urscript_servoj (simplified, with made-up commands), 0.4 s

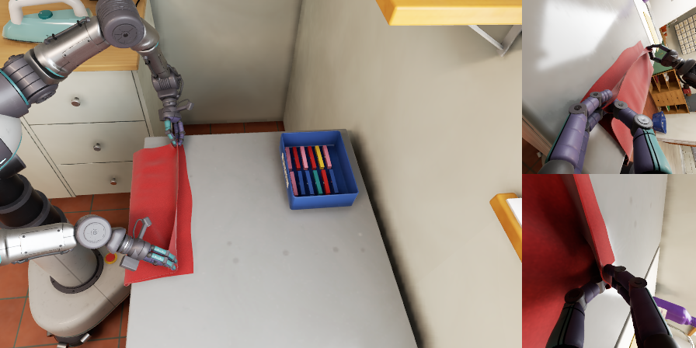R joints 88 -9 69 56 48 34 -112, 492 122 25, 70 40 -59, 51 29 81, 0, tips 0 -3 97, 8 0 98, -8 2 98. L joints 140 46 -50 109 -104 74 154, 258 360 25, 70 -54 -47, -8 -71 70, 0, tips 0 4 97, 8 -2 98, -8 -1 98. Torso joints 275. Camera 786 -18 776, -32 48 -81, 78 62 6
right: servoj([1.5367, -0.1509, 1.2078, 0.9737, 0.8450, 0.6020, -1.9618])
right: rq_move(255)
right: set_thumb([0.000, -0.003, 0.097])
right: set_index([0.008, 0.000, 0.098])
right: set_middle([-0.008, 0.002, 0.098])
left: servoj([2.4355, 0.8004, -0.8798, 1.9052, -1.8187, 1.2844, 2.6868])
left: rq_move(255)
left: set_thumb([0.000, 0.004, 0.097])
left: set_index([0.008, -0.002, 0.098])
left: set_middle([-0.008, -0.001, 0.098])
set_torso([0.275])

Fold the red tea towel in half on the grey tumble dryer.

right: servoj([1.5310, -0.1763, 1.2055, 0.9130, 0.8898, 0.5801, -2.0108])
right: set_thumb([0.000, 0.009, 0.090])
right: set_index([0.008, -0.009, 0.093])
right: set_middle([-0.008, -0.009, 0.092])
left: servoj([2.4359, 0.7995, -0.8801, 1.9064, -1.8181, 1.2836, 2.6862])
left: set_thumb([0.000, -0.009, 0.089])
left: set_index([0.008, 0.008, 0.092])
left: set_middle([-0.008, 0.008, 0.092])
